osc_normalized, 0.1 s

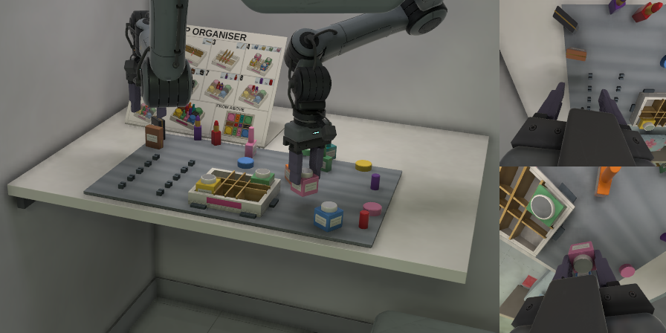R 165 -45 84, 0 0 -100, 44 -90 0, 43. L 477 284 133, 0 0 -100, -61 -79 0, 66. Base. Camera -1319 312 767, 90 -14 -40, -14 -99 3

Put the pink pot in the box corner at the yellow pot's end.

[0.022, 0.039, 0.071, -0.003, 0.002, 0.035, 0.29, 0.000, 0.000, 0.000, 0.000, 0.000, 0.000, -0.41, 0.000, 0.000, 0.000]
